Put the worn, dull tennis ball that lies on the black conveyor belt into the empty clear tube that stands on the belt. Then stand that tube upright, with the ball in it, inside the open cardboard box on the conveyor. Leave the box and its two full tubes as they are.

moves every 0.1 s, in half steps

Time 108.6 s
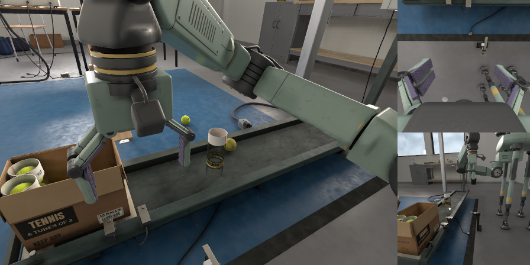C531 R481554310500600500588500547120e529533375

R500500500500500500480
R504500507e511494508
R509502518e526478516
R518506542e558462536
R530510566501500502500e589450550
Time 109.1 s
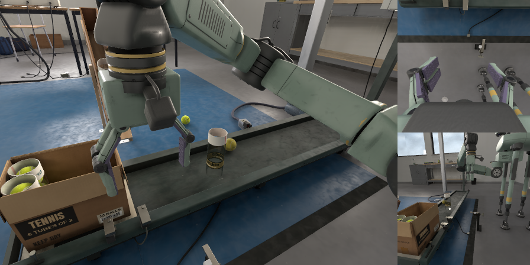C531 R484555316500600500588500547100e535529379

R539510585501498502500e615440553
R545512598504498503500e627438545
R545512602505498502500e621460539
R546514604506496504500e606498535
R545514602506494504500e600516531
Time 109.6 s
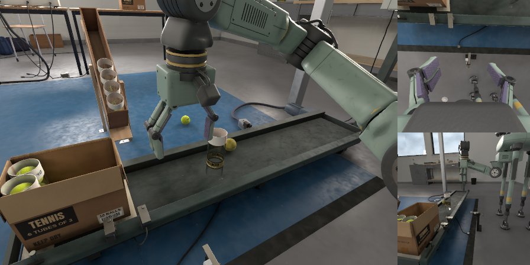C531 R496558342496600504587501550100e566519391

R545512602507496505500e605500520
R545512602509496505500e606496513
R545514601509496505500
R548516603509496505500e595524507
R548512603509494505500e599500494
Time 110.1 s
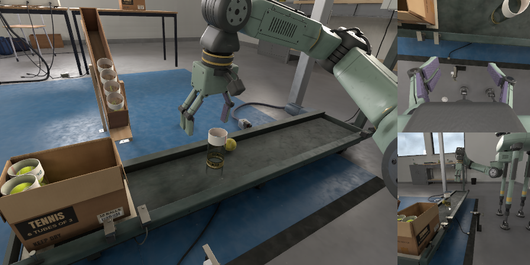C531 R508562369491599511585502553100e593522395

R546512604509494505500e592500488
R546512604509496505500e582518491
R545516602509496505500e574534493
R545514601509496505500e566532490
R545514602509496505500e563532487
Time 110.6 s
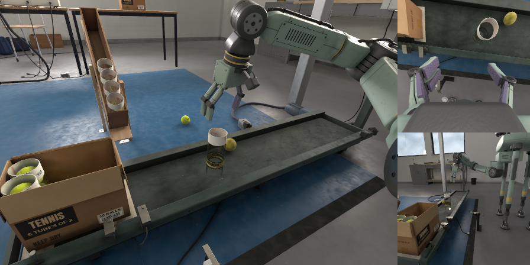C531 R520566397486598517582502557100e615527392

R545512602509496505500e556528486
R546514604510496506500e555530484
R545516602510496506500e548534485
R545522602509496505500e542534486
R544526599509494505500e534534488
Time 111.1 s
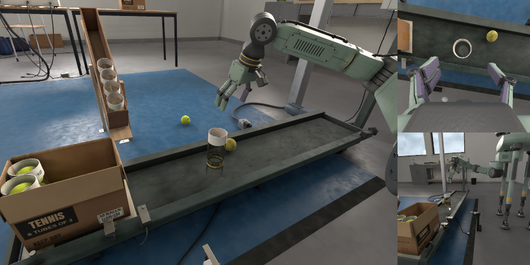C531 R532570424481595524579501561100e628536389

R542530600510494506500e529544490
R541538598509496505500e519552493
R539548594509498505500e513550496
R535556590506498504500e507544496
R532562584506498504500e505540496
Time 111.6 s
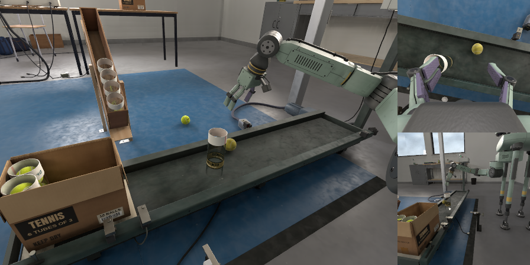C531 R543582449476593528577501564100e633548387

R529578577e501542497
R523582569e492542502
R518594560503500501500e487548504
R513598549e486548503
R508602539e485546501
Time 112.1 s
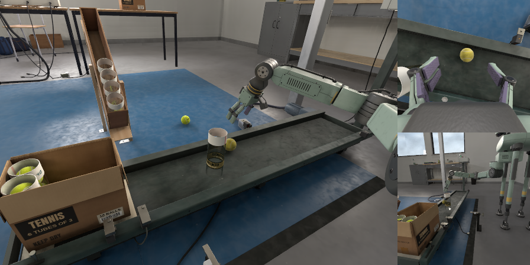C531 R549606466475592529576500565100e631560387

R501606529e484548499
R496608520e483550497
R495598512
R494578505
R494560501
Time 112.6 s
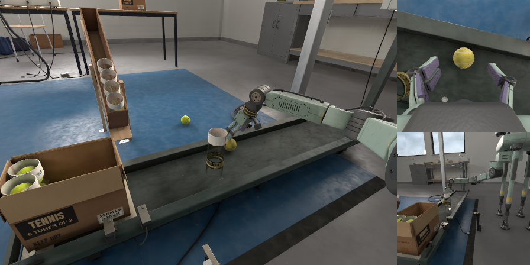C531 R549631470475592530576500565100e626572386

R494538501
R496520502
hold
hold
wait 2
R500510500500500500486
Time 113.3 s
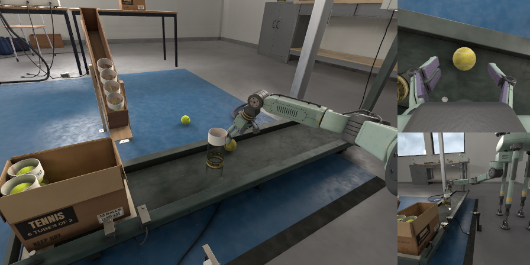C531 R548635470475592530576500565100e625575386

R499522503
R495540507
R491550513e478514504
R489552514
R490542512
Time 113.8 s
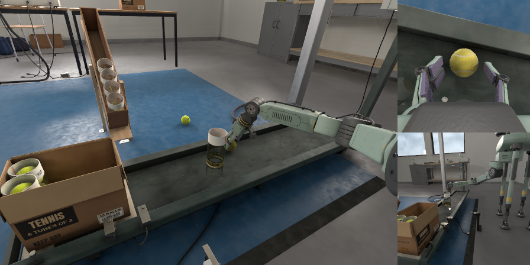C531 R547645473475592530576500565086e621578386

R493528508500500500500
R495516507
R497508504
hold
hold
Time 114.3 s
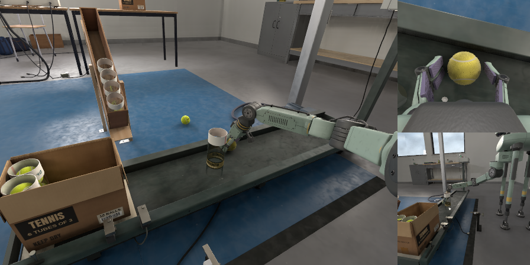C531 R545649474475592530576500565086e618580387

hold
R500500500500500500473
hold
hold
hold
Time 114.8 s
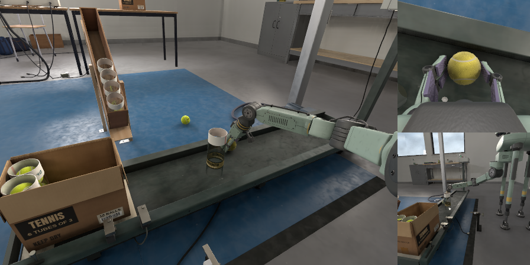C531 R545649474475592530576500565070e618580387

hold
hold
R502494499
R502482499
R501458497
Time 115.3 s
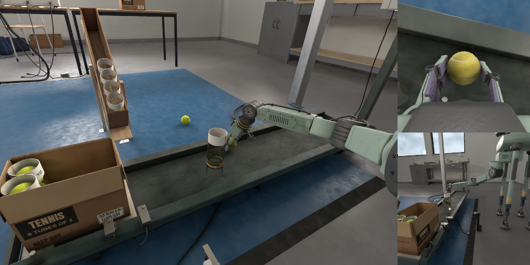C531 R546647474475592530576500565064e618580387

R505434496e519468506
R506414495e523456507
R505398493e523452507
R503394488e521454506
R504394485e519450506
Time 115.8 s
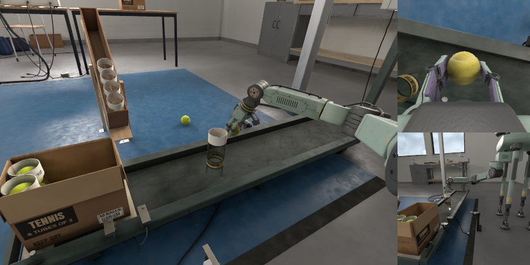C531 R547622471475592530576500565064e624569388

R498392479e518448505
R496396473e515450504
R491400467e512452503
R485404456e512454501
R478416442
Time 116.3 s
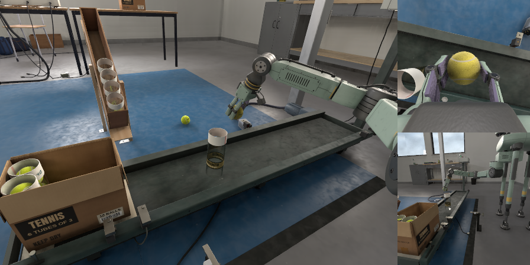C531 R545598463475592530576500565064e629557388

R469430426
R460456417
R453476407e500486500
R453494407497500499500e497488504
R453500407e493494504
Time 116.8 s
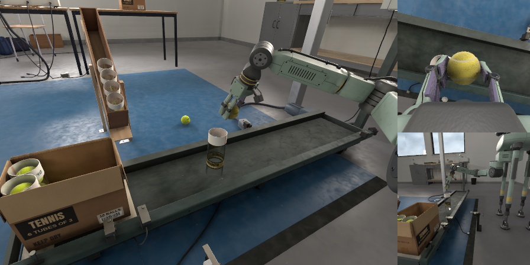C531 R535587441475592531577499564064e631551388

R457506416e490502507
R464502431
R475516450
R483508470
R493510486
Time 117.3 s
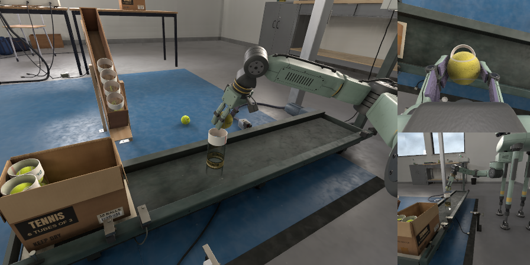C531 R527589425475592530577500564064e628552389

R497506495
hold
hold
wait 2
R495506507
R487516515
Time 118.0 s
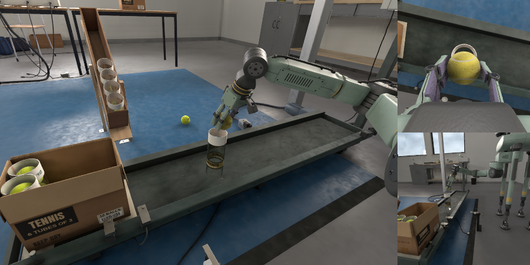C531 R526590425475592529576500564064e628553389

R484530521
R484538521
R489534514e490512503
R495524504503500501500e497508499
Re505500497
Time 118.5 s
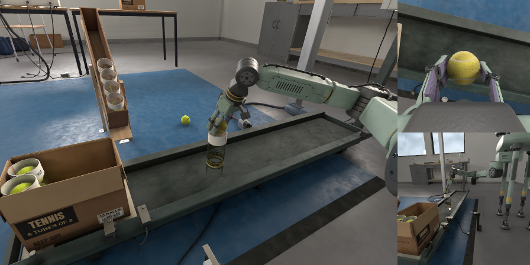C531 R523598429475592529577500564064e625556390

R500504500
hold
hold
R500500500500500500533
hold
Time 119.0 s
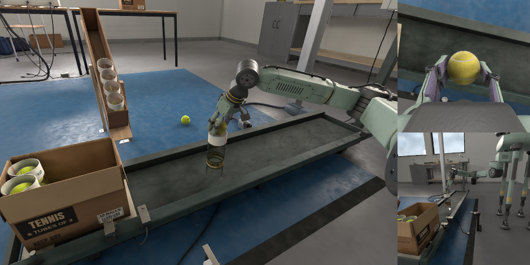C531 R523599429475592530576500564064e625556390

hold
hold
hold
hold
hold
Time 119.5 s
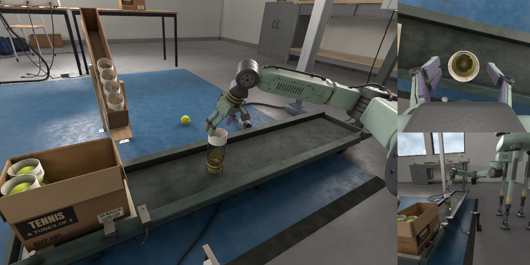C531 R523599429475592530576500564097e625556390

hold
R500502500
R500514500
R500528500
R498546501499498498500
R497556504
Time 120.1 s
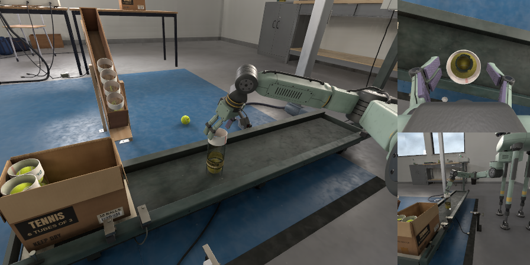C531 R523604430475592530576500565097e625559390

R499548503
R500530500
R500514500
hold
hold
